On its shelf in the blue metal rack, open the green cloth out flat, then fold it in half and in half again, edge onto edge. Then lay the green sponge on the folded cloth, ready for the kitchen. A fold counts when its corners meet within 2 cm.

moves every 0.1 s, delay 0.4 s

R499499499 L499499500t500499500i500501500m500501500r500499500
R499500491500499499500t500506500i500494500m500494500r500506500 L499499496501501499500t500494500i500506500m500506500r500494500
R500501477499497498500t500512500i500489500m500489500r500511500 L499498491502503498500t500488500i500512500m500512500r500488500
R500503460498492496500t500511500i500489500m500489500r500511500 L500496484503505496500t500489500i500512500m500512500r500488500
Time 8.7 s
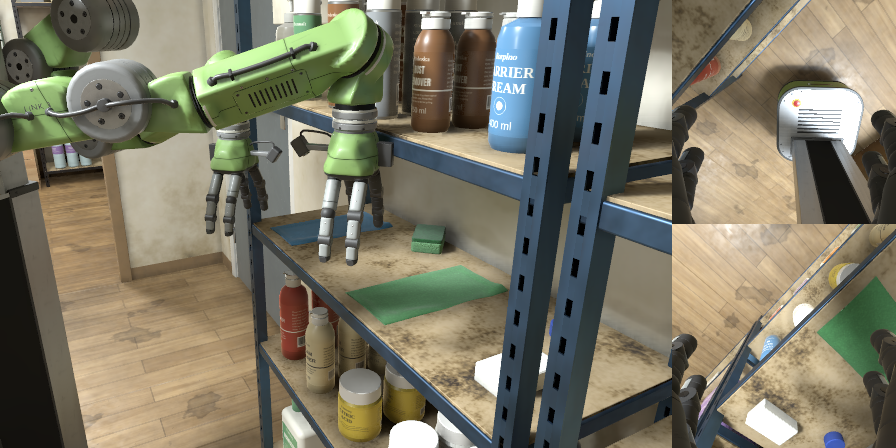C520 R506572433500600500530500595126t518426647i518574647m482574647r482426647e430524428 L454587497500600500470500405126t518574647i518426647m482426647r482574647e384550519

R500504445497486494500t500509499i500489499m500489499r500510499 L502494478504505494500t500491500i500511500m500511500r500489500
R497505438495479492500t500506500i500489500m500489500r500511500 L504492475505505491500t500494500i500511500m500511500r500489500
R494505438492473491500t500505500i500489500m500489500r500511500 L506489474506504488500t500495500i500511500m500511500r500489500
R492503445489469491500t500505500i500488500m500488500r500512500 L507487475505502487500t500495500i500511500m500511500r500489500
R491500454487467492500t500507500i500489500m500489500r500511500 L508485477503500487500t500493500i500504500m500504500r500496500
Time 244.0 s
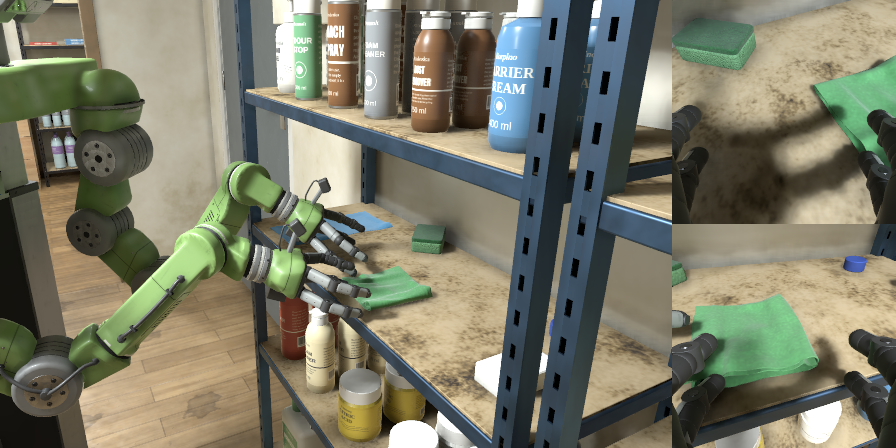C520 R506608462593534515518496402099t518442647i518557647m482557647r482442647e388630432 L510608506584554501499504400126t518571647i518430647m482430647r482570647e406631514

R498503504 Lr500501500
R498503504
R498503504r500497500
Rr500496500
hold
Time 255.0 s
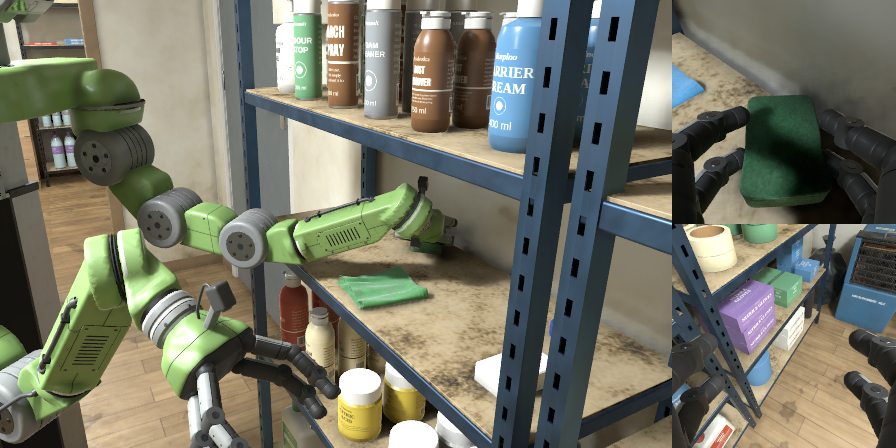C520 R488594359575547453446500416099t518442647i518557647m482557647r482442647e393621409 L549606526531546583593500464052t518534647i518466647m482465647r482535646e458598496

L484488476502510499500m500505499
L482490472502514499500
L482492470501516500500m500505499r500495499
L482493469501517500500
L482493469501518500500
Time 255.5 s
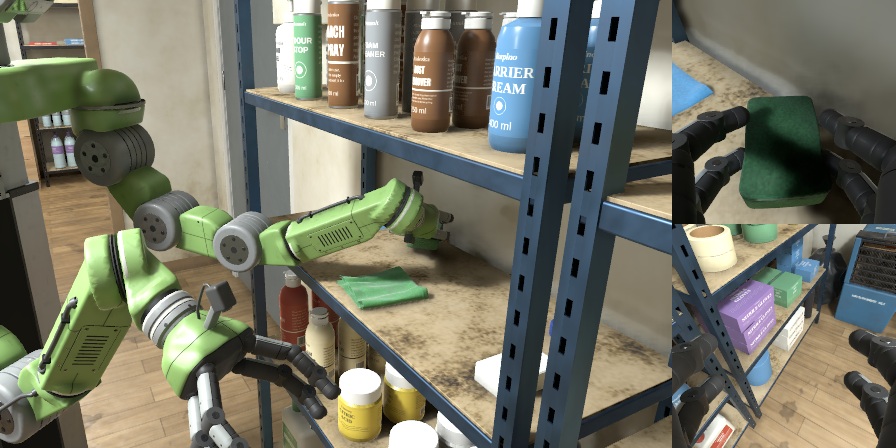C520 R488594358575547453446500416099t518442647i518557647m482557647r482442647e393621409 L545601519538544581591500458052t518534647i518466647m482465647r482534647e453601493

L481494470500518500500
L480495470500517500500
L479498470499517500500
L478500471499517501500
L478501472499518502500
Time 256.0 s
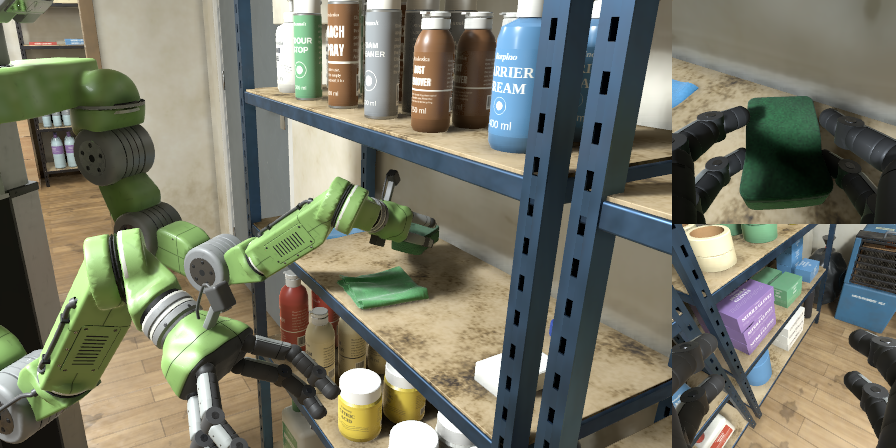C520 R488594358575547453446500416099t518442647i518557647m482557647r482442647e393621409 L537597502562543566573500432052t518534647i518466647m482466646r482534647e439612491

L479502472499518502500
L480502473499516502500
L482501477499514502500
L487501482499511501500
L492501489499507501500
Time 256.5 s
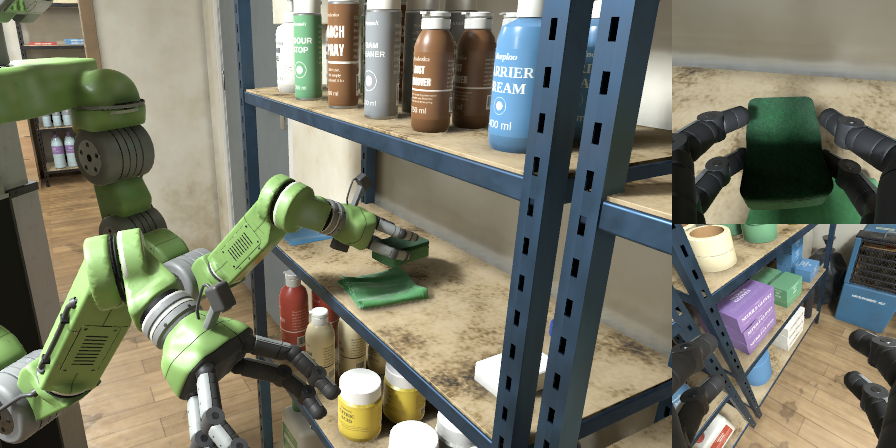C520 R488594358575547453446500416099t518442647i518557647m482557647r482442647e393621409 L526596485579545542547500412052t518534647i518466647m482466646r482534647e426618492

hold
L498500500m500504500
L499499501
Le503505498
hold
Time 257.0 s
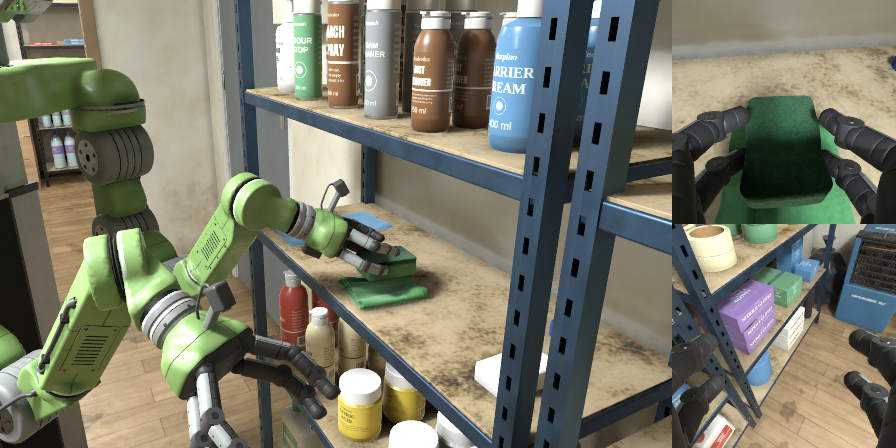C520 R488594358575547453446500416099t518442647i518557647m482557647r482442647e393621409 L519597475585547525528500404052t518534647i518466647m482466646r482534647e421620493

Lm500504499
L499500501
L499504500
L500509500r500496499
L500513500
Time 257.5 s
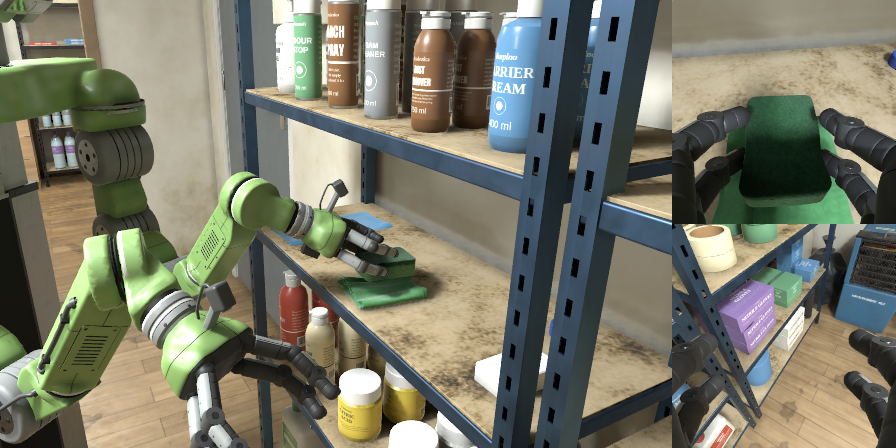C520 R488594358575547453446500416099t518442647i518557647m482557647r482442647e393621409 L519597475585547525528500404052t518534647i518466647m482466647r482534647e422621493

L500514500
L499511500
L499507500
Lr500496500
hold
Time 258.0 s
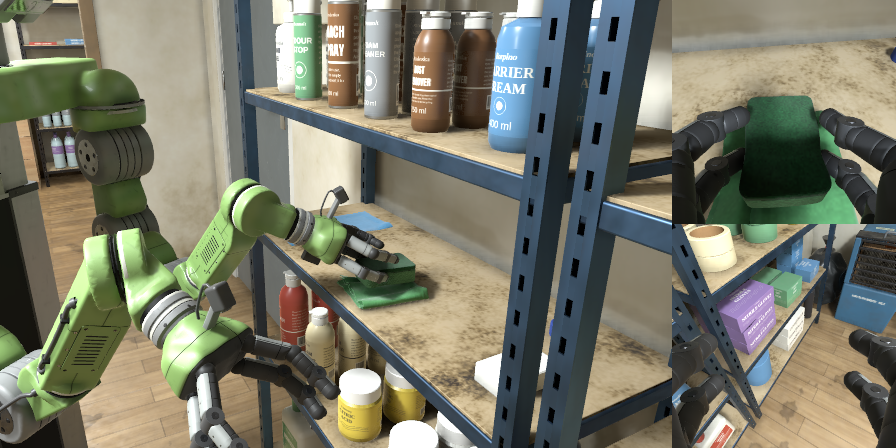C520 R488594358575547453446500416099t518442647i518557647m482557647r482442647e393621409 L519602475585547525528500404052t518534647i518466647m482466647r482534646e420623494

hold
Lt500506500i500494500m500499500r500502500
Lt500511500i500489500m500491500r500509500
Lt500514500i500486500m500485500r500515500
Li500489500m500485499r500515499
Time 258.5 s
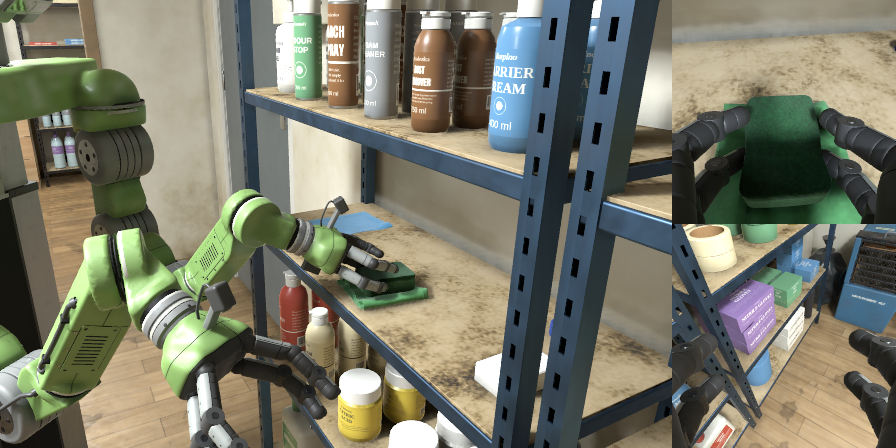C520 R488594358575547453446500416099t518442647i518557647m482557647r482442647e393621409 L519605474585547525528500404052t518534647i518466647m482466647r482534647e419624495

Lm500491500r500509500
Lm500498500r500502500
hold
hold
hold
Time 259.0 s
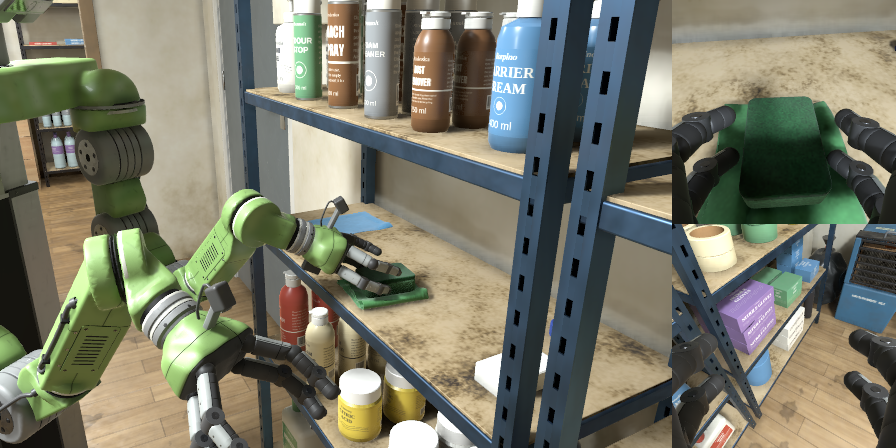C520 R488594358575547453446500416099t518442647i518557647m482557647r482442647e393621409 L519604474585547525528500404080t518548647i518453647m482451646r482549647e419624495

hold
L499498500
L498494500
L497488500
L495482500
L490479500500502500500
L482480501500504500500
L472483502500506500500
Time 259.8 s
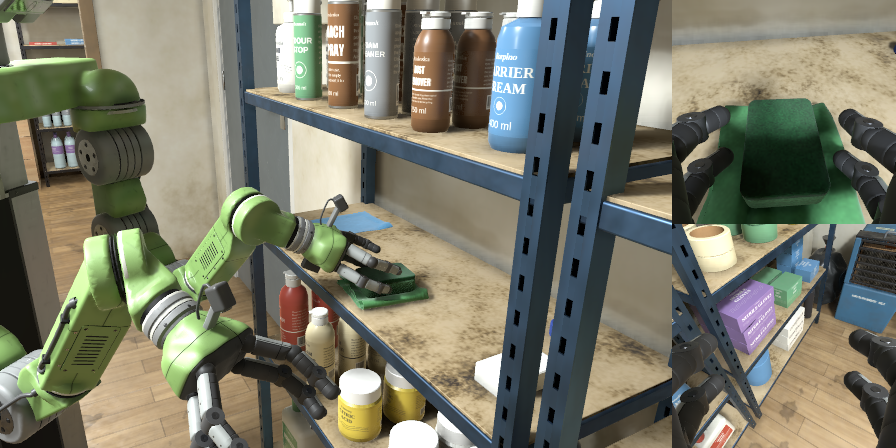C520 R488594358575547453446500416099t518442647i518557647m482557647r482442647e393621409 L519602474585547525528500404082t518549647i518451647m482451647r482549647e420623494

L462487503500509500500
L455490505500510500500
L451493506500511500500
L451495506500512500500
L453496506500511500500
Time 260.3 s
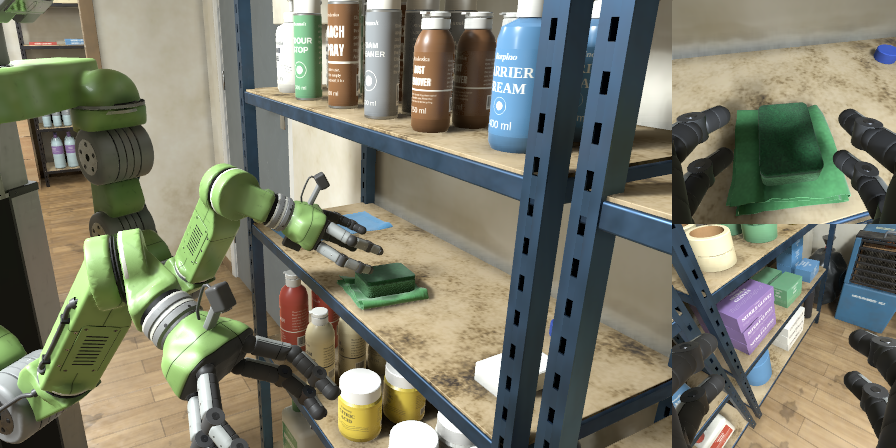C520 R488594358575547453446500416099t518442647i518557647m482557647r482442647e393621409 L507593474587547517519500402082t518549647i518451647m482451647r482549647e415622496

L461497505500509501500
L472498504500507501500
L484499503
L494500501501501500500
hold
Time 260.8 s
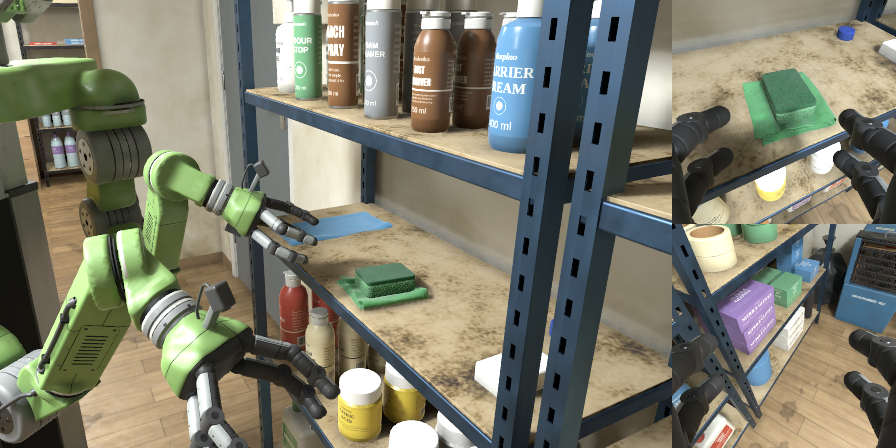C520 R488594358575547453446500416099t518442647i518557647m482557647r482442647e393621409 L483590476589546499499500400082t518549647i518451647m482451647r482549647e399626507

hold
L499499501
hold
hold
hold
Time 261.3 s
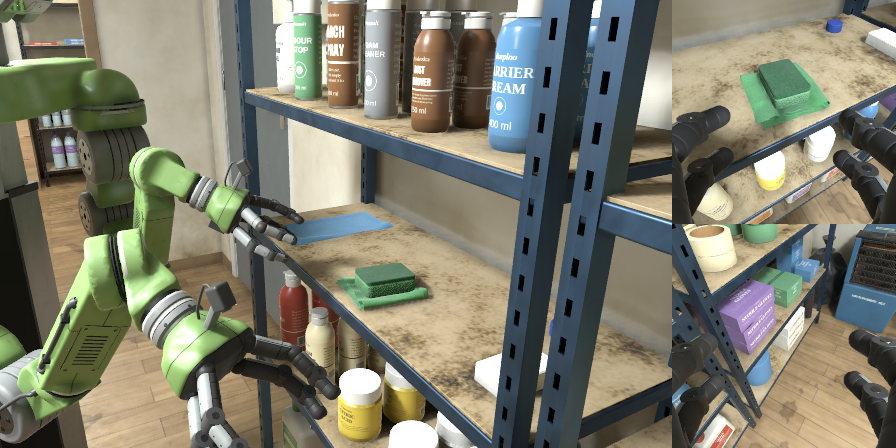C520 R488594358575547453446500416099t518442647i518557647m482557647r482442647e394621409 L479590477588547496495501400082t518549647i518451647m482451647r482549647e397626510

hold
hold
hold
hold
hold
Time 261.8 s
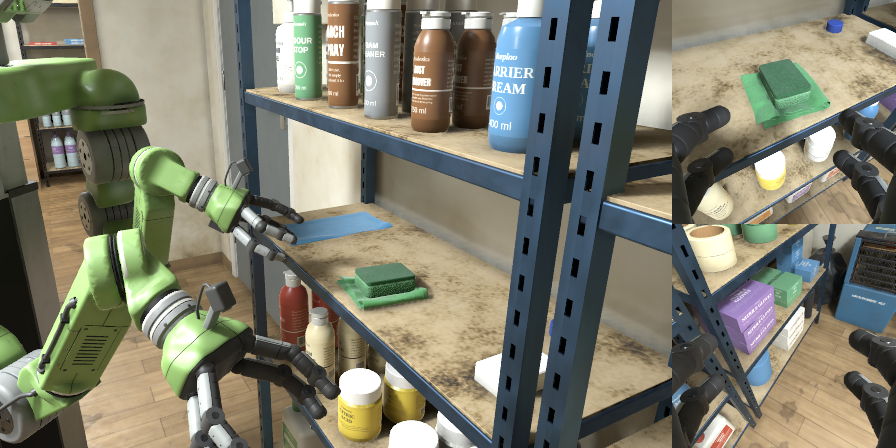C520 R488594358575547453446500416099t518442647i518557647m482557647r482442647e393621409 L479590477588547496495501400082t518549647i518451647m482451647r482549647e397626510

hold
hold
hold
hold
hold
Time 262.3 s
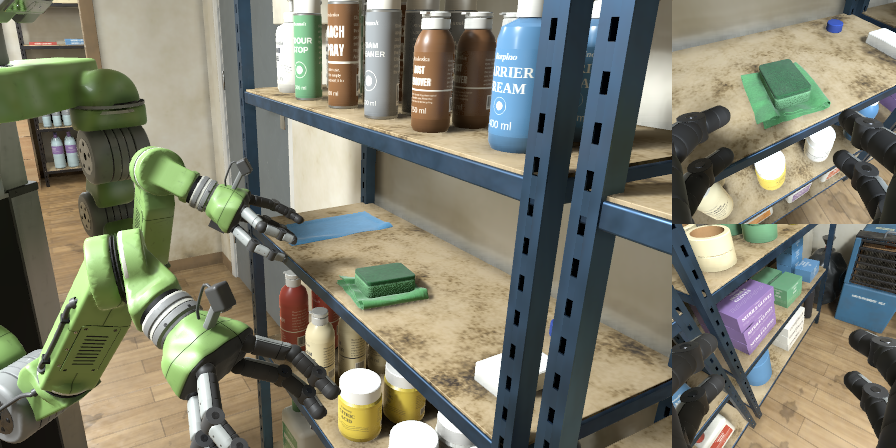C520 R488594358575547453446500416099t518442647i518557647m482557647r482442647e393621409 L479590477588547496495501400082t518549647i518451647m482451647r482549647e397626510

done
